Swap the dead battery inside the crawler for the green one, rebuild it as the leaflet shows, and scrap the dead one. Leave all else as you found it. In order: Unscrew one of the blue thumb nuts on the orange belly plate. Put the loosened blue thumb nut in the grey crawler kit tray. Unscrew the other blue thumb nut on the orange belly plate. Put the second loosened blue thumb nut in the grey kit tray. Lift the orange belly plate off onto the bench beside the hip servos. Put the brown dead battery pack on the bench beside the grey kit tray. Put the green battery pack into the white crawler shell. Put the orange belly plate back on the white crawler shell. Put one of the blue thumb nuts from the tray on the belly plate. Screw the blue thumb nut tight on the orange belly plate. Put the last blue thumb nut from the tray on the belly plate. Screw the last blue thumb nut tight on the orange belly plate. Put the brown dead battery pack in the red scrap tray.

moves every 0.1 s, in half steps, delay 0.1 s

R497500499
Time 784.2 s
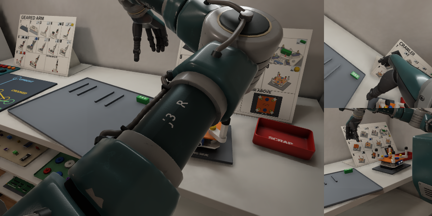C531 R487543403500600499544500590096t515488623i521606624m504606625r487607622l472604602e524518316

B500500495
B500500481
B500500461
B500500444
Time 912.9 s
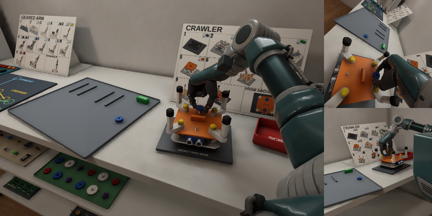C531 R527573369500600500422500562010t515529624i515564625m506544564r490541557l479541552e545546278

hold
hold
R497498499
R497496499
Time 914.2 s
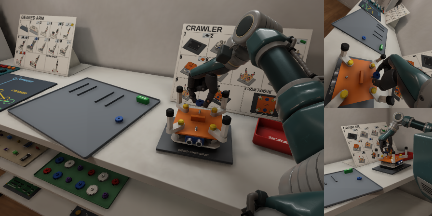C531 R526565369500600499428500569010t515529624i515564625m506545563r490542556l479541551e546542278

R450434498500530500500
R433452499500534500500
R413478498500536500500
R399498499500538500500
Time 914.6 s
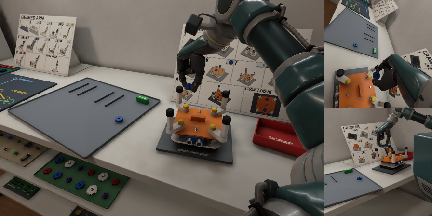C531 R516555369500600499443501582010t515529624i515564625m506545563r490542556l479541551e546537277

R390520499500540500500
R390532499500540500500
R392542498500540500500e484484526
R395550496501540502500
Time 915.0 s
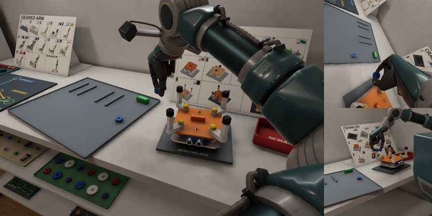C531 R494559369500600499468501595010t515529624i515564625m506545563r490542556l479541551e545534279

R398556498501540502500
R400560497500540500500
R402562498500538500500
R407564498500536500500
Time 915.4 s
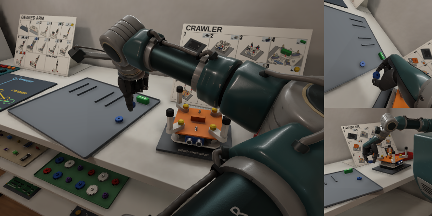C531 R474571368500600499495501600010t515529624i515564625m506545563r490542556l479541551e539532288

R418564498500534500500
R430558498500530500500
R449548497500526500500
R467540498500522500500
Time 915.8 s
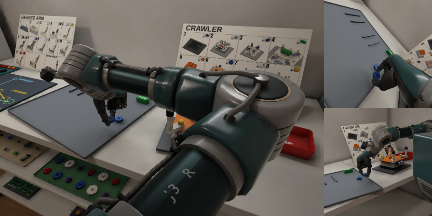C531 R458583368500600499518501598010t515529624i515564625m506545563r490542556l479541551e528535301

R485532500500514500500e483506516
R493526498e490508508
hold
R497504499
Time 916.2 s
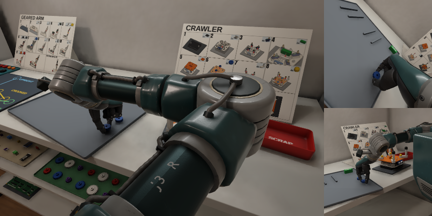C531 R455590368500600499526501596010t515529624i515564625m506545563r490542556l479541551e523537306

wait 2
Rt501508498i501493498
Rt499500500i500499500
Rt500499500i500501500
Rt500498500i500501500
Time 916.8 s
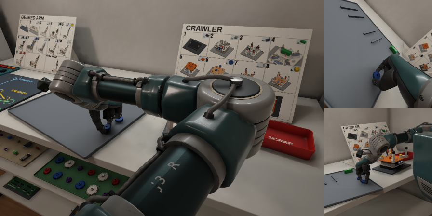C531 R455590368499600499526501597011t515529624i515565625m506545563r490542556l479541551e523538306

Rt500498500i500502500
Rt500497500i500503500
Rt500496500i500504500
hold
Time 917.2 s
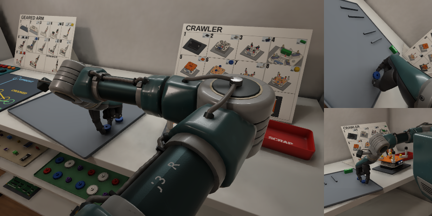C531 R455590368499600499526501597015t514526624i515567625m506545563r490542556l479541551e523538306

Rt500497500i500503500
hold
R499492498t501498500
R499474498
R498462501i500500501m500499503r500499502l500499502
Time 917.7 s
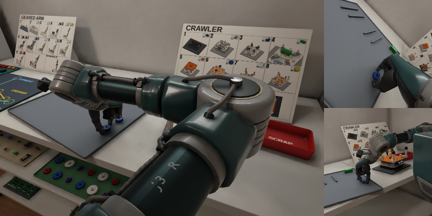C531 R455589368499600499526501597019t515523624i515570625m506545563r490542556l479541551e523538306

R497464499m500499507r500499504l501498503
R497476499m500498507l500499505
R497488499m500500506r500499506l500499503
Rm500500505l500500502
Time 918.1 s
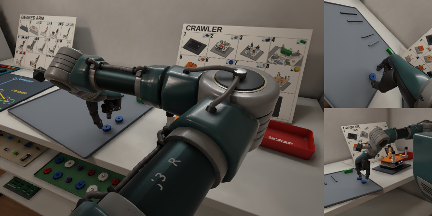C531 R455583368500600499526501597019t515523624i515571626m506543569r490541560l479539555e523534306

Rm500501503r500499505l500500502
Rm500500502r500500502
Ri500502500m500500501
Rt500492502i501510502m499501513
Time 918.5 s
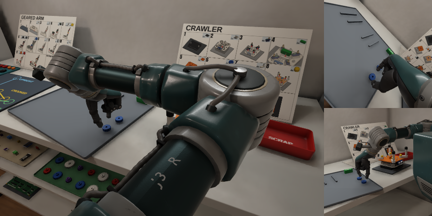C531 R455582368500600499526501597020t515523624i515571626m506543573r490540565l478539557e523534306

Rt499480502i502522501m498513534
Rt500471500i505526500m497542548r500500501l501500501
Rt500473497i504522497m500554538
Ri506514497m502549518l500500502
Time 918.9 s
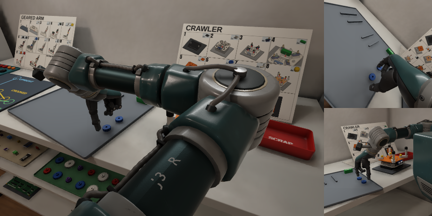C531 R455582368499600499526501597054t515504626i517592627m504555608r490540565l478539558e523534306

Rm503528503
Rl500500501
Rm500504499
R506492498t500505501i501496500m500494499
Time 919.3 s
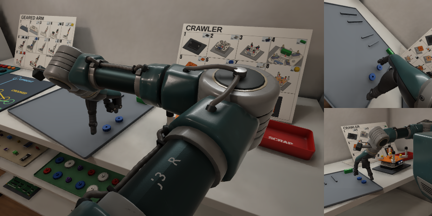C531 R455582368499600499526501597096t515488623i523603625m507605626r490540566l478539560e523534306

R516478498t500511501i501490500m500489499
R535462495t500513501i501490500m500488500
R553450492t500513500m500487500
R571444489t500513500i500493499m500487500e545472450
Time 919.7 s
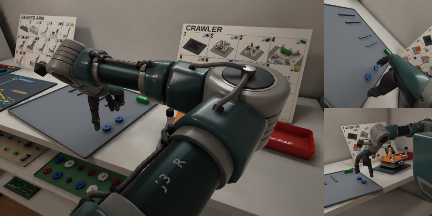C531 R460577368499600499526501597079t515499624i524592626m506594625r490540566l479539560e528531301

R581444487t500513500i500489500m500488500
R587444487t500514500i500489500m500488500
R588446489t500512500i500488500m500488500
R591450490t500510500i500488500m500488500
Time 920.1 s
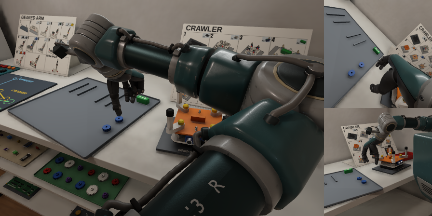C531 R477566365499600499526501597049t515515624i524581626m506579625r490540566l479539560e538527289

R592454487t500509500i500488500m500489500
R594460486t500508500i500494500m500495500
R595464486t500502500i500494500m500496500e531496438
R596474488t500503500e528498440
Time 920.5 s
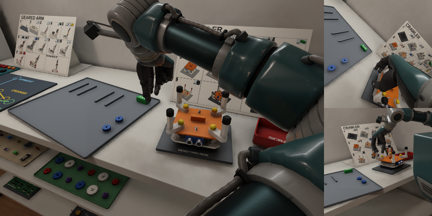C531 R497557362499600499526501597027t515526624i524569626m506567625r490540566l479539560e545526276

R596484488i499497499
R590500488t501508498i499496499m500496499r500500498l500500498
R575516489t500501500i500499500m500499500r499500500l501500500
R555534491i500501500m500501500
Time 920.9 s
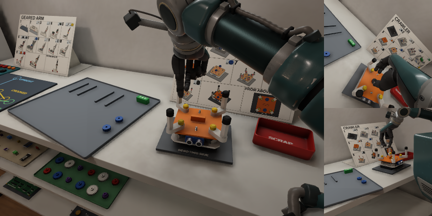C531 R514555360499600499526501597021t515529624i523565625m506565625r490540566l479539559e549528267

R536546494r500500501l500500501
R521548498i500501500
R508540499
R500524500
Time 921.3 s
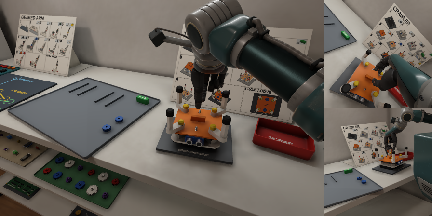C531 R524563358499600499526501597022t515528624i523566625m506566625r490540566l479539559e551534262

R497512499
R496502500
hold
hold
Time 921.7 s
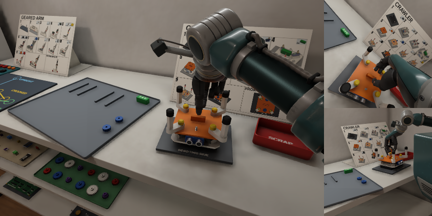C531 R524566358499600499526501597022t515528624i523566625m506566625r490540566l478539559e552536261

hold
hold
R496498501
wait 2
R498498501
hold
R497500499502500499500
R497512499
R498526501
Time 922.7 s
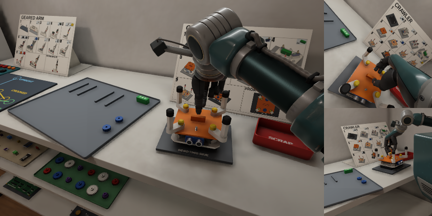C531 R524566359500600500526500597022t515528624i523566625m506566625r490540566l478539559e551536261

R498534501
R498532501
R498524501
R497518499
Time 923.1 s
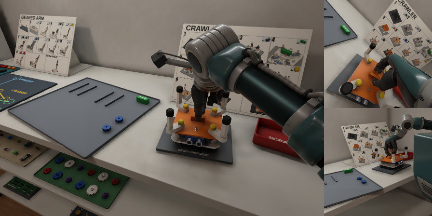C531 R524573359500600500526500597022t515528624i523566625m506566625r490540566l478539559e552540261

R497510499
Re500494496
hold
hold
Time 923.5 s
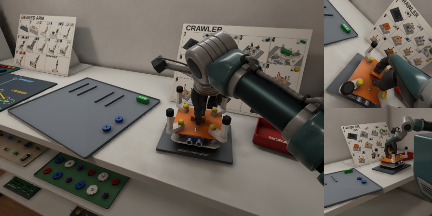C531 R524575359500600500526500597022t515528624i523566625m506566625r490540566l478539559e552539260

R496498500t500503500i500498500m500498500
Rt500505500i500496500m500496500
R495500498t500505500i500496500m500496500
Rt500505500i500496500m500495500
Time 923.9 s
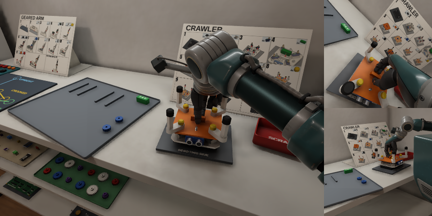C531 R524574359500600500526500597017t515531624i524563625m506563625r490540566l478539559e552539260

Rt500504500i500496500m500495500
Rt500504500i500496500m500495500
Ri500495500m500495500
R498500501t500499500i500495500m499500500
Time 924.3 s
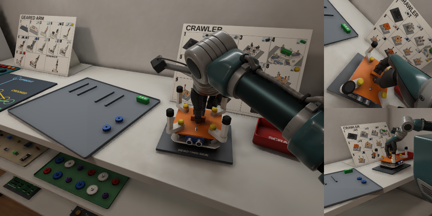C531 R524574358500600500526500597008t515535625i524558625m506558625r490540566l478539559e552539260

Rt500502499i500499499m500499499
Rt501511497i499497499m500496498r500500499l500500499
Rt502519494i499495498m500492497r500500497l501500497
Rt502522492i498492497m499491496
Rt502520492i498491496m499490495r500497499
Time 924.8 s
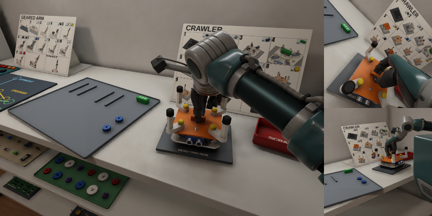C531 R524575359500600500526500597005t515537624i524557626m507557625r490540564l479539558e552539260

Rr500497499
hold
Rr500498500
Rr500498501
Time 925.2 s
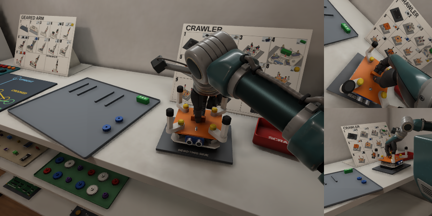C531 R524575359500600500526500597005t515537624i523557625m506557625r490536564l479539556e552539260

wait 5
R497496499
R497492499
R497488499
R496484501
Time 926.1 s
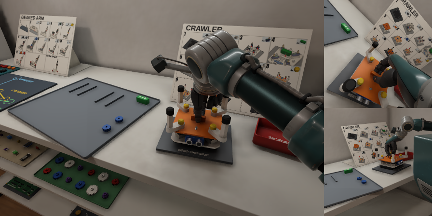C531 R524574358500600500526500597005t515537624i523557625m506557625r490535564l479539556e552539260

R496480501
R496478500
R497474499
R497474499
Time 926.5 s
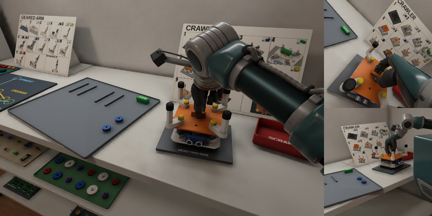C531 R524570358500600500526500597005t515537624i523557625m506557625r490535564l479539556e552537260

hold
hold
hold
R496498501
hold
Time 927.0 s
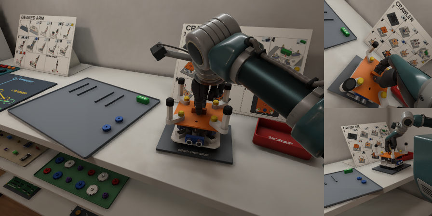C531 R524568358500600500526500597005t515537624i523557625m506557625r490535564l479539556e552536261

R494488500499498498500
R490474502499496498500
R472464505500494500500
R444466511500492500500
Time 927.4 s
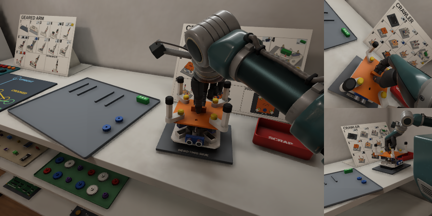C531 R523566359500600499525500597005t515537624i523557625m506557625r490535564l479539556e551535261

R419474519500492500500
R398486525500490500500e477480556
R388496527500490500500e471480563
R386502526500490500500e466484567
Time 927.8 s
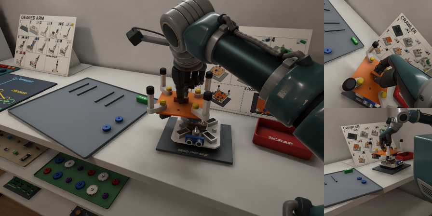C531 R509561362500600500519500598005t515537624i523557625m506557625r490535564l479539556e548531270

R387508525500490500500e463490569
R387512525500490500500
R387516525500488500500
R387518525500488500500
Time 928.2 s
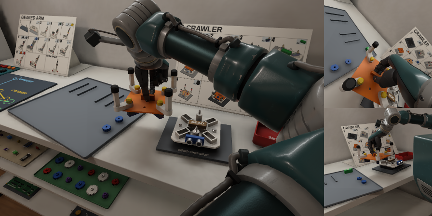C531 R486563368500600499512501599005t515537624i523557625m506557625r490535564l479539556e540528285

R388520527500488500500
R388522527500488500500
R387524525502488499500e436500562
R389524525503490501500e432484555
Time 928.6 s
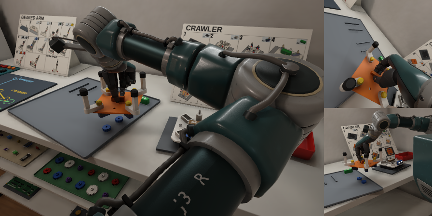C531 R461568375500600499502501600005t515537624i523557625m506557625r490535564l479539556e525529303

R391526524501490502500e426460547
R397528524500490500500e422458542
R409528521500490500500e429482539
R427526516500492500500e446508532
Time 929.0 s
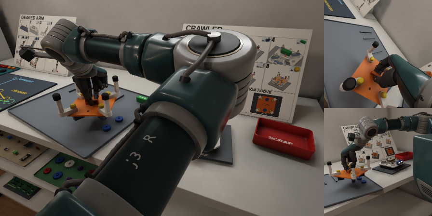C531 R442573379500600499496501600005t515537624i523557625m506557625r490535564l479539556e513523310

R452528510503494501500e468516521
R477530503503494501500e488528513
R494526500e504530505
R499524498500498500500e502530506
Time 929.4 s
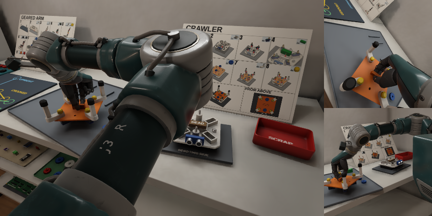C531 R431579382500600500491500600005t515537624i523557625m506557625r490535564l479539556e505526315

R499516498500498500500e504514500
Re504504499
R501500497
hold
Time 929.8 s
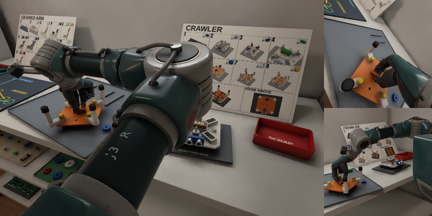C531 R431582382500600500489500599005t515537624i523557625m506557625r490535564l479539556e506529316

hold
R499502498t501510497i499495499m500495498r500499501
Rt499500500i500499500m500499500r500500499
Rt500499500i500501500m500501500r500500499
Rt500499500i500502500m500502500r500501500
Rt500499500i500503500m500502500
Rt500498500i500503500m500503500
Rt500490500i500508500m500508500r500502500l500500501
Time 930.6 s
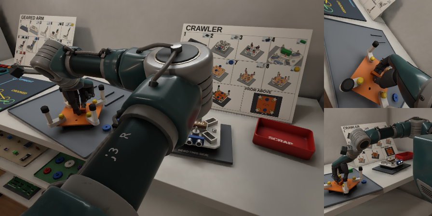C531 R431583382500600500489500599009t515535624i523560625m506559625r490536565l479539556e506529316

Rt500488500m500508500r500502502l500500502
Rt500487500r500503501
Rt499491500i501503500r500502501l500500502
Ri501503500
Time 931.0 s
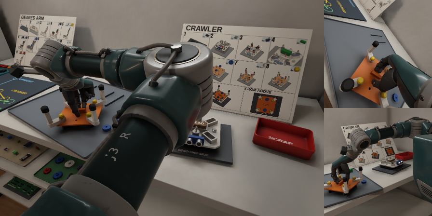C531 R431583382500600500489500599028t515524624i523567625m506567625r491538566l479539558e506529316

Rt500499500r500502500
R499488498500502500500t500502500i500501500
R499468498500504500500t501511499i499496500m500496499r499501499l500500499
R507444497500506500500t501518496i499491498m500493497r500500497l500500497
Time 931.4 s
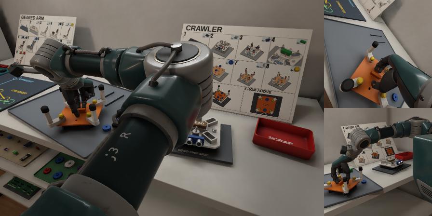C531 R431581382500600499490501600031t515522624i524569625m506567625r491540566l479539559e506529316

R519428493500506500500t502520495i499490498m499491497r500500497e509458486
R542426487502508499500t499495501i500503500m500504501r500500501l500500501e524436469
R566432482502508499500l500500502e543440457
R590448477500510500500i501507502e563462447
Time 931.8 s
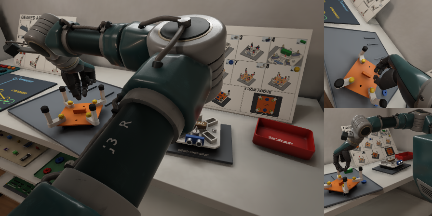C531 R439566380500600500496500600020t515531623i523565624m506565624r490540565l479539558e510517310

R601464473498510501500t500495501l500500501
R609480472500510500500
R611490471500510500500
R611498471499512498500
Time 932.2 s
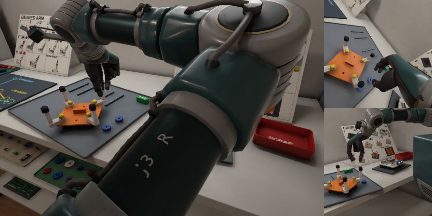C531 R458561376500600500502500600027t515526624i524568626m506568625r490540566l479539559e522515301

R611502471499512498500
R609508472499512498500
R610512474500510500500
R610516474498510501500
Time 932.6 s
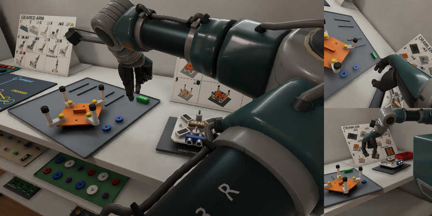C531 R484563369500600500511500599027t515526624i524568626m506568625r490540566l479539559e539520283

R610518474500510500500
R607520472499510498500
R607522472499510498500
R602522475499510498500
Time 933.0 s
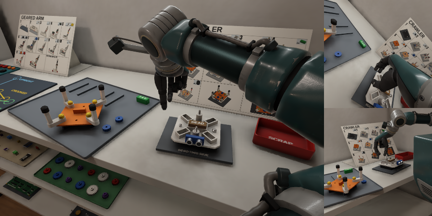C531 R504566364500600500517500598027t515526624i524568626m506568625r490540566l479539559e546525272

R591520479500510500500e523520444
R569516483500508500500e515514457
R547512488499506498500e509508473
R525508492499504498500
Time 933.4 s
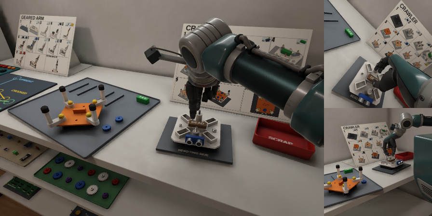C531 R522570359500600500523500597027t515526624i524568626m506568625r490540566l479539559e551529261

hold
hold
hold
R498512501500502500500
R498526501
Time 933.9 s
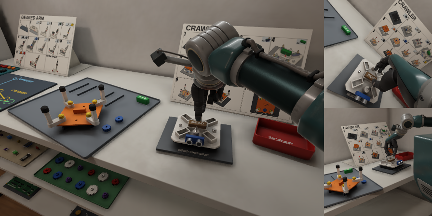C531 R524571359500600500525500597027t515526624i524568626m506568625r490540566l479539559e551530259

R498534501500502500500
R498532501
R497524499
R497518499
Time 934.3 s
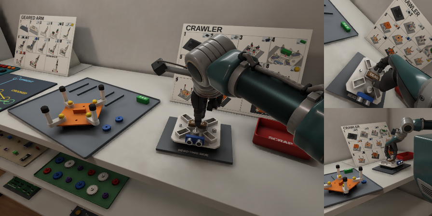C531 R524577359500600500526500597027t515526624i524568626m506568625r490540566l479539559e552533259

R496510500
hold
hold
Rt500505501i500494500m500496501
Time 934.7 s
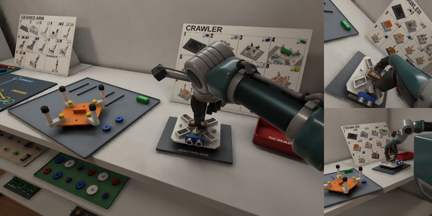C531 R524579359500600501526499597027t515526624i524568626m506567625r490540566l479539559e552534259

Rt500505501m500491501
Rt500505500i500494500m500496500
Rt500507500i500495500m500495500
Rt500507498i499497499m500499499
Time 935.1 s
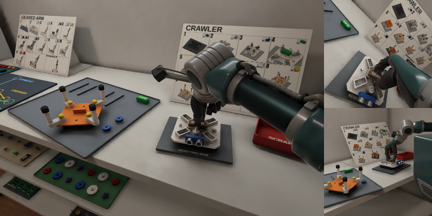C531 R524579359500600500526500597018t515529625i524562626m506562625r490540566l479539559e552534259

Rt501512496i499495498m500496498r500501498l500500498
Rt502516494i498493497m500493496r500500497l501500497
Rm500493497
R496490501t501514496r500500497l501501498
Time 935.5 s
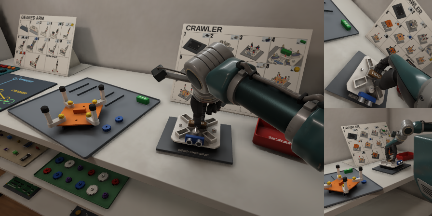C531 R524579359500600500526500597015t515532624i524562626m506562625r490540564l479539557e552534259

R496470501r500500497l501500498
R488454507t501511497m500494498l500500498
R472450516t501509497i500495498m500495498r500500497l500500498
R450460531l500500498e482472546
